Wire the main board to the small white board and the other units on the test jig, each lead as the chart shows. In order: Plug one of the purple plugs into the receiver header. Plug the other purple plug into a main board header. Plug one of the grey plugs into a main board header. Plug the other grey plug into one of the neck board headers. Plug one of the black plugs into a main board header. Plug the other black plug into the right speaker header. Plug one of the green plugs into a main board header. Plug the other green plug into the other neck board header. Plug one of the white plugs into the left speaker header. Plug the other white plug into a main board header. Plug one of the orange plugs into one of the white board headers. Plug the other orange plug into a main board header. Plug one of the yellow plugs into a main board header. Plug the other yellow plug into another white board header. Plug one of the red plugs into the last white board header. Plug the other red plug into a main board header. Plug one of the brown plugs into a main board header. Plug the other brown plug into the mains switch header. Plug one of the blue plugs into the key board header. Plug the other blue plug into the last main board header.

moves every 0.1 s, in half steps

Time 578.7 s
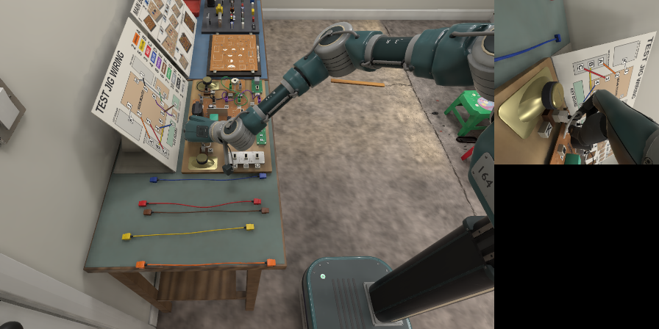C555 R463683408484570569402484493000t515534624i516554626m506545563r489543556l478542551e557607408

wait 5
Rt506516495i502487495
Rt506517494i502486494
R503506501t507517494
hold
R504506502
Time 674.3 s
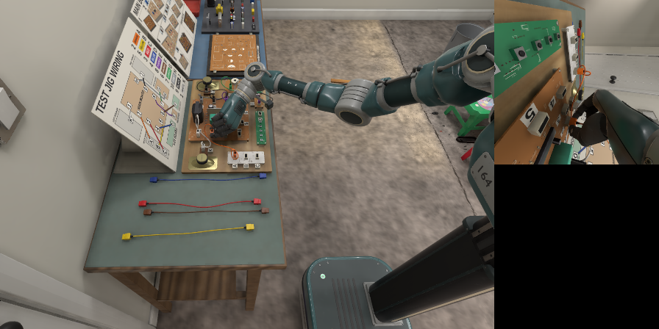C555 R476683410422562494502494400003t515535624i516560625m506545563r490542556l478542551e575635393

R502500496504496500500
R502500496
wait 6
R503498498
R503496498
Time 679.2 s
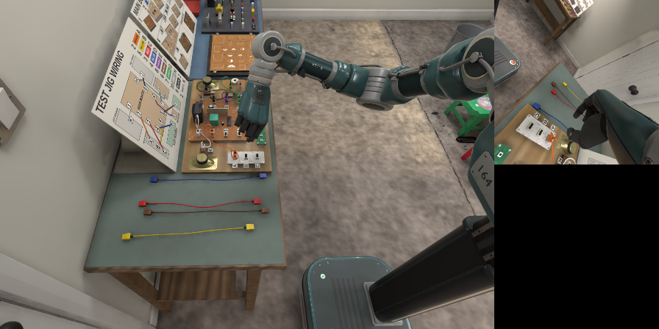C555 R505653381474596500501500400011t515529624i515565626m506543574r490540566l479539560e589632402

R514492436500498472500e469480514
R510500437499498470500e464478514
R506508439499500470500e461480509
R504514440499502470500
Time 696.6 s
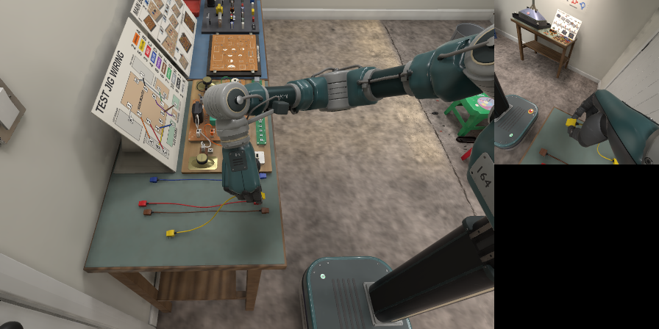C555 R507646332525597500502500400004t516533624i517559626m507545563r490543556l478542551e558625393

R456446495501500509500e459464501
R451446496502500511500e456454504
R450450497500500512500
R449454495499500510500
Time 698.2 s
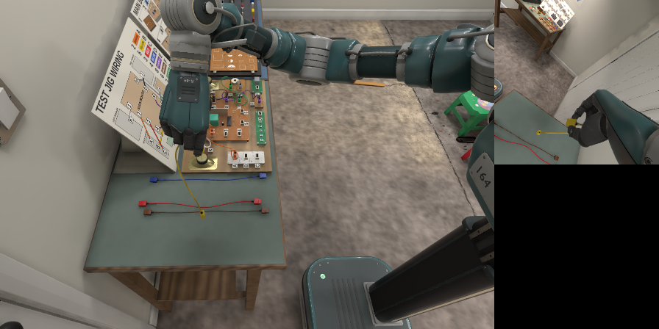C555 R479608337487599500502500400004t516533624i517559626m507545563r490543556l478542551e540604393

R553480536500500512500
R557488539499500510500e549514545
R558494540499500510500t503515495i501485494
R559496542501500509500
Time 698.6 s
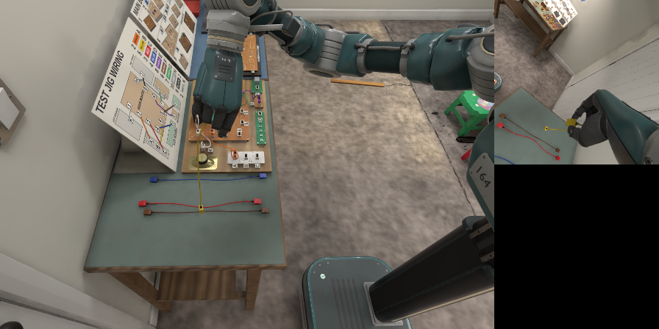C555 R491605346478598500502500400004t516533624i516559626m507545563r490543556l478542551e551606404

R559496542501500509500
R558496545501500509500
R556496549501500509500
R556498549500500507500e580494542
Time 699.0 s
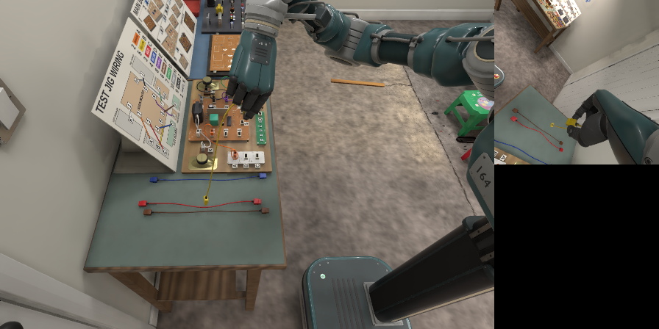C555 R503604356471596500501500400004t517533624i516558625m507545563r490543556l478542551e567605415

R555500547500500507500t501514496
R553502548501498509500
R554504550501498509500e583510519
R554504550501500509500
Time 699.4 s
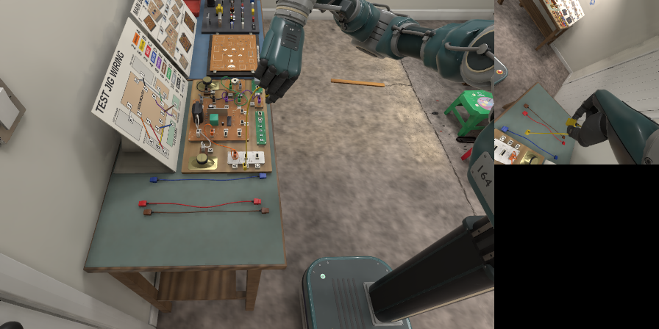C555 R515604367464593499502500400004t517532624i516558625m507545563r490543556l478542551e586605422

R552504551501500509500t500515495
R551506552501500509500
R552508553501500509500e559546478
R550510554501500509500e567530484
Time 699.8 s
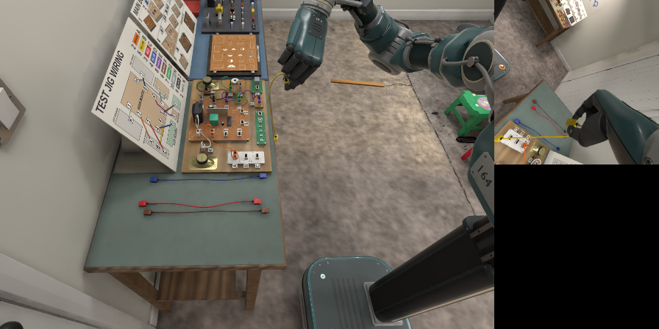C555 R525605379457590499502500400004t516533624i516558625m507545563r490543556l478542551e599615418

R548514555501500509500e574516488
R545516555501500509500e576510488
R542516557501502509500e574506488
R537518557502500511500e570502485
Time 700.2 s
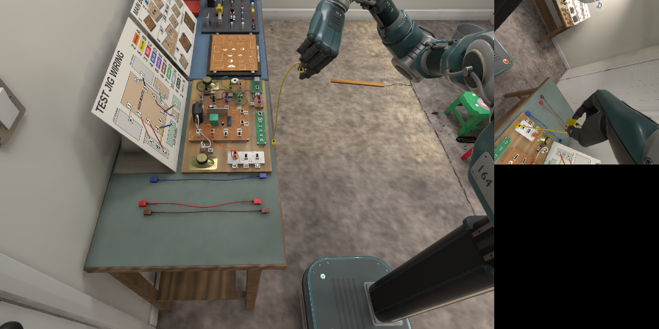C555 R535608392450586499502500400004t516533624i516558625m507545563r490543556l478542551e615618415

R535520556500500512500e566500483
R532526555500500512500e560502479
R529532555502500511500e555502480
R525536550502500511500
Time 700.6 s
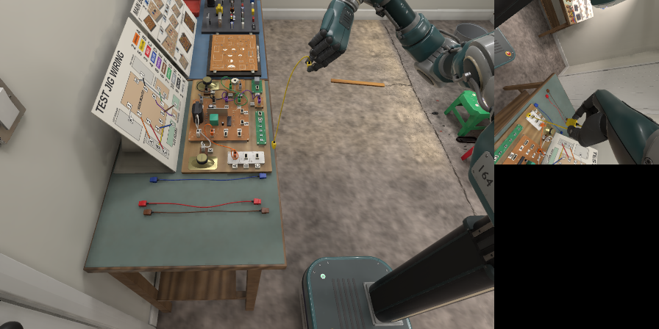C555 R542614405442581499502500400004t516533624i516558625m507545563r490543556l478542551e629618411

R522540545500500512500e532516475
R518546538500500512500e538504478
R517550534501502509500e537500481
R514548529501502509500
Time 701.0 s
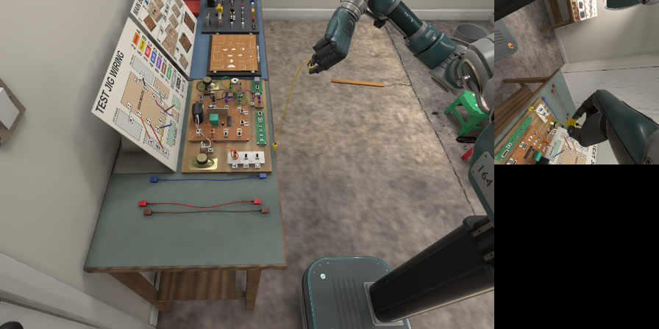C555 R546624414435576499502500400004t516533624i516558625m507545563r490543556l478542551e637620405

R510544522501500509500t500514496
R505542516501500506500
R502538511500500504500
R500534504500500504500t500515495
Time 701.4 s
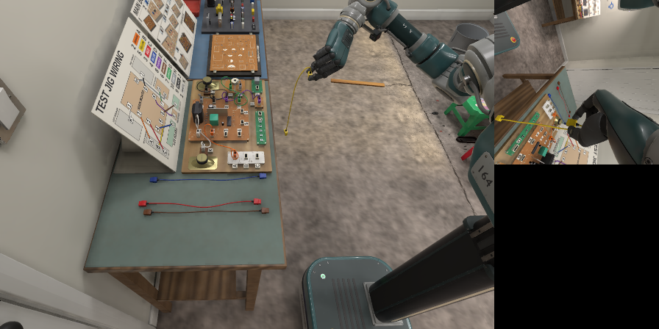C555 R547633418431572498502500400004t516532624i516558625m507545563r490543556l478542551e639624401

R501530502502500503500
R500522500
R499514498501500502500
R499508498
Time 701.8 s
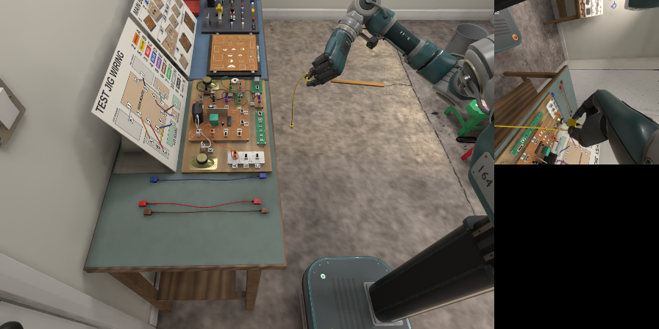C555 R547638419429571499502501400004t515533624i516558625m507545563r490543556l478542551e639625399

hold
hold
hold
hold
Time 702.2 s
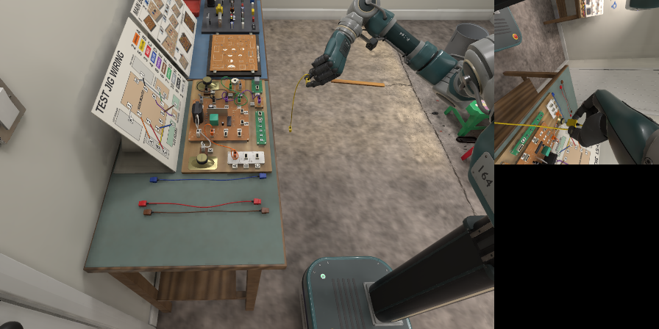C555 R547639419429571499502501400004t515533624i516558625m507545563r490543556l478542551e639625399

hold
R498498497
hold
hold
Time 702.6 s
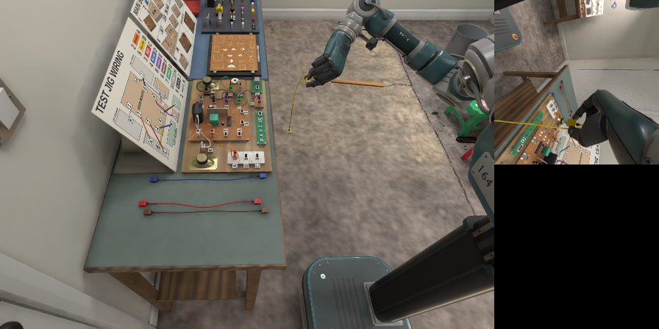C555 R547638419429571499502501400004t515533624i516558625m507545563r490543556l478542551e639625399

hold
hold
hold
hold
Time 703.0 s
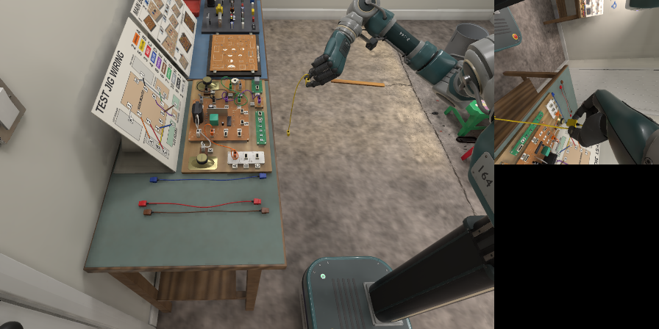C555 R547638419429571499502501400004t515533624i516558625m507545563r490543556l478542551e639625399

hold
hold
hold
hold
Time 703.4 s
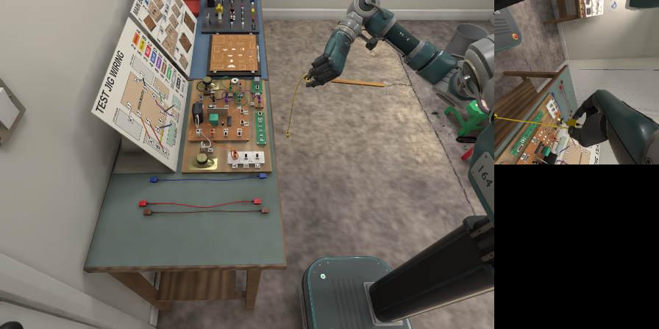C555 R547638419429571499502501400004t515533624i516558625m507545563r490543556l478542551e639625399

hold
hold
hold
hold
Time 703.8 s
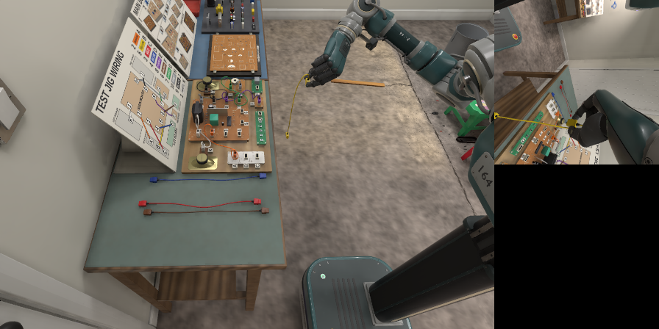C555 R547638419429571499502501400004t515533624i516558625m507545563r490543556l478542551e639625399

hold
hold
hold
hold
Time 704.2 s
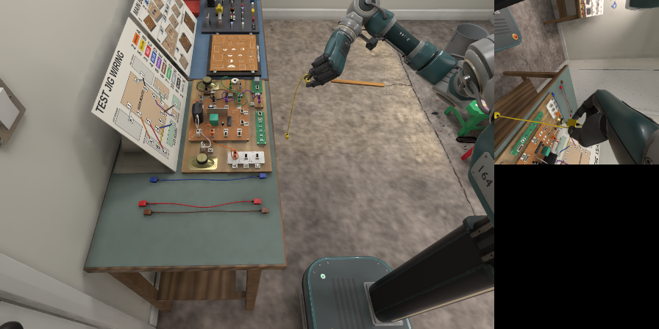C555 R547638419429571499502501400004t515533624i516558625m507545563r490543556l478542551e639625399

Rt502515496
hold
hold
hold
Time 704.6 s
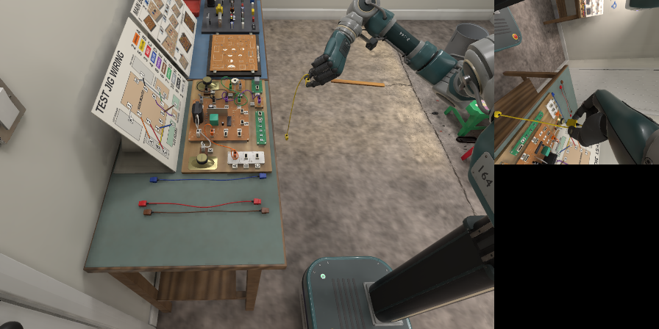C555 R547638419429571499502501400004t515533625i516558625m507545563r490543556l478542551e639625399

hold
hold
hold
hold
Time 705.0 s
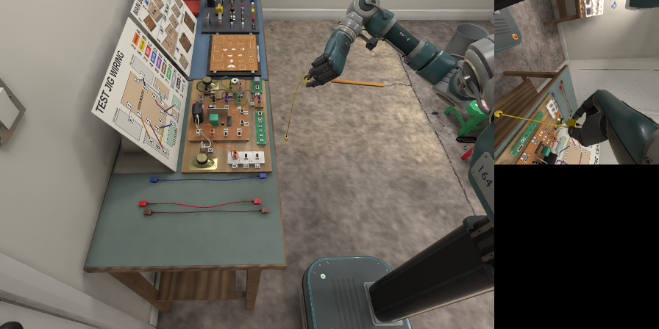C555 R547638419429571499502501400004t515533625i516558625m507545563r490543556l478542551e639625399

hold
hold
hold
hold
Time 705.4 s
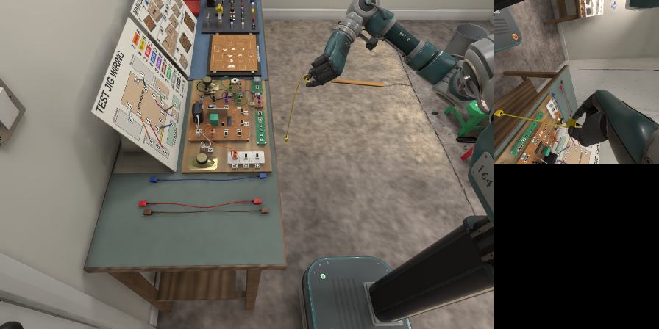C555 R547638419429571499502501400004t515533625i516558625m507545563r490543556l478542551e639625399

hold
hold
hold
hold
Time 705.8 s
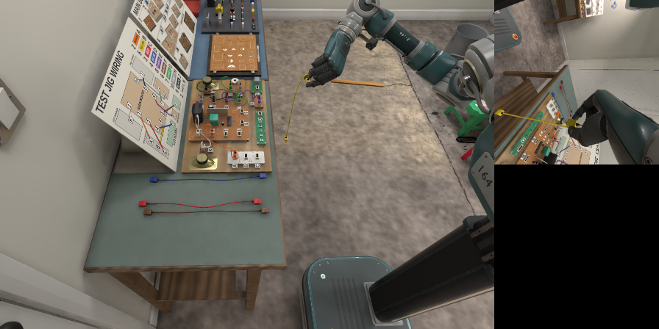C555 R547638419429571499502501400004t515533625i516558625m507545563r490543556l478542551e639625399

hold
hold
hold
hold
